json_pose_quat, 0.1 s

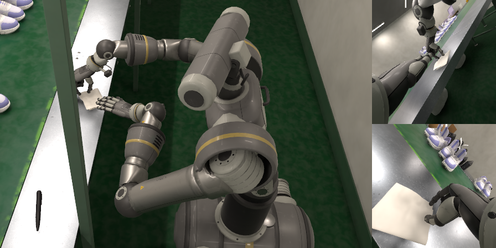R 666 -353 819, 0 1 -100, 95 31 1, 14, tips 12 18 105, 18 52 106, 5 36 58, -8 34 51, -18 33 47. L 513 -214 838, 35 -15 -93, -78 50 -37, 25, tips 47 -87 62, 23 -120 81, 3 -129 86, -15 -122 82, -33 -103 71. Camera 360 800 1910, -6 -69 -73, -99 -2 11
{"right": {"position": [0.666, -0.353, 0.819], "rotation": [0.001, -0.589, -0.808, -0.004], "gripper": 0.014, "thumb": [0.012, 0.018, 0.105], "index": [0.018, 0.052, 0.106], "middle": [0.005, 0.036, 0.058], "ring": [-0.008, 0.034, 0.051], "little": [-0.018, 0.033, 0.047]}, "left": {"position": [0.513, -0.214, 0.838], "rotation": [0.119, -0.477, 0.858, -0.151], "gripper": 0.025, "thumb": [0.047, -0.087, 0.062], "index": [0.023, -0.120, 0.081], "middle": [0.003, -0.129, 0.086], "ring": [-0.015, -0.122, 0.082], "little": [-0.033, -0.103, 0.071]}}

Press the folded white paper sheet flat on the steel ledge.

{"right": {"position": [0.665, -0.353, 0.815], "rotation": [0.002, -0.589, -0.808, -0.003], "thumb": [0.012, 0.019, 0.104], "middle": [0.005, 0.037, 0.058], "little": [-0.018, 0.033, 0.048]}, "left": {"position": [0.513, -0.215, 0.837], "rotation": [0.119, -0.477, 0.858, -0.150], "middle": [0.003, -0.128, 0.086], "ring": [-0.015, -0.121, 0.082], "little": [-0.033, -0.102, 0.072]}}
